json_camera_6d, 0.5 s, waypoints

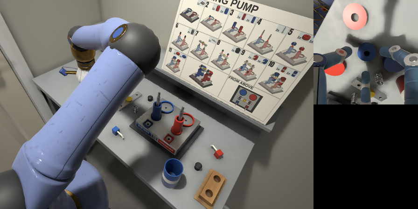R -261 -37 752, -9 68 73, 47 -62 64, 57, tips 0 -36 147, 32 18 146, -32 18 147. Base. Camera 589, 8 -68 -73
{"arm": {"position": [-0.261, -0.037, 0.752], "rotation": [-0.880, -0.396, 0.264, 0.467, -0.615, 0.635], "gripper": 0.057, "thumb": [0.000, -0.036, 0.147], "index": [0.032, 0.018, 0.146], "middle": [-0.032, 0.018, 0.147]}, "base": [0.000, 0.000, 0.000]}

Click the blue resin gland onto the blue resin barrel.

{"arm": {"position": [-0.265, -0.018, 0.774], "rotation": [-0.880, -0.395, 0.264, 0.467, -0.615, 0.635], "gripper": 0.057, "thumb": [0.000, -0.036, 0.147], "index": [0.032, 0.018, 0.147], "middle": [-0.032, 0.018, 0.146]}, "base": [0.000, 0.000, 0.000]}
